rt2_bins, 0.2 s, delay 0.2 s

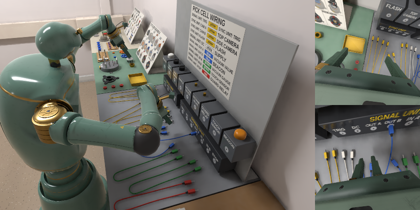R 555 -102 82, 50 6 -86, 11 -99 0, 22. L 454 381 255, 50 0 -87, 0 -100 0, 110. Camera 281 -844 742, 23 78 -58, 96 -29 0

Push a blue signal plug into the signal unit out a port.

0 127 133 121 128 128 128 205 128 128 128 128 128 128 0
